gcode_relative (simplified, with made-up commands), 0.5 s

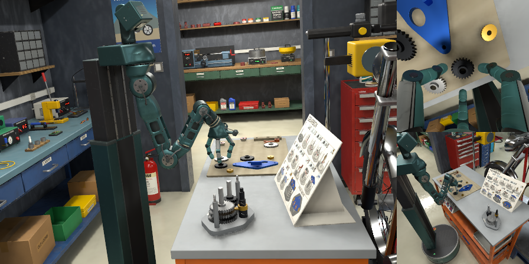R 332 175 56, 0 0 -100, -58 -82 0, 69, tips 0 -43 153, 37 21 153, -37 21 153. Base. Camera 1264 -1413 633, -53 81 -24, 85 53 -9

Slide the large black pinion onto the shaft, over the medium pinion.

G91 G1 X0.6 Y0.0 Z-12.8 A0.0 B0.0 C0.0 S69.4
